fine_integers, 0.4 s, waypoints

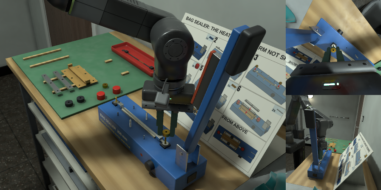R 382 541 107, 0 1 -100, -65 -76 0, 17. Base. Camera 816 198 571, -70 45 -55, 53 85 1
38160,54132,10658,-29421,10879,60,1743,0,0,0

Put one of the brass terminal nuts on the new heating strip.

38057,54174,10362,-29345,11123,-11,0,68,88,1
